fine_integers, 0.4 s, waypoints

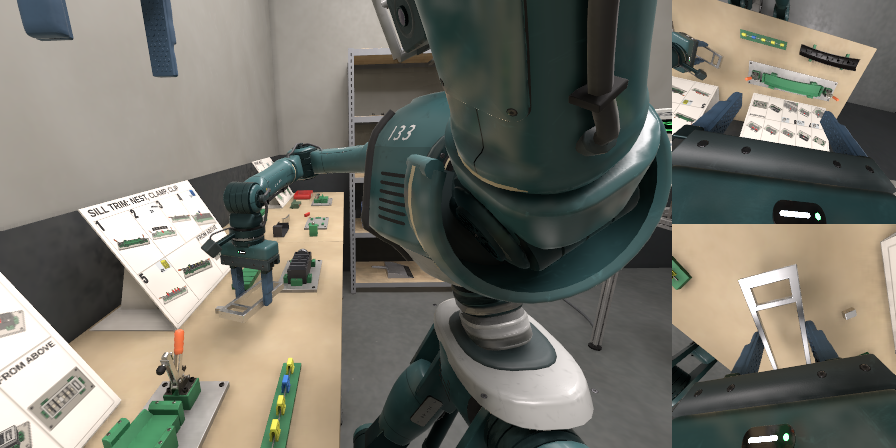R 388 -121 69, 1 0 -100, 94 -33 1, 57. L 359 211 456, 0 0 -100, 0 100 0, 110. Base. Camera 193 468 386, 3 -96 -27, -100 -2 -2
38758,-12082,6896,25599,18188,112,5705,35939,21093,45630,-20,31413,-17,11000,0,0,0

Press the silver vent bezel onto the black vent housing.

38051,-15426,8315,29056,12121,115,4708,35945,21109,45607,-26,31413,-15,11000,0,0,0
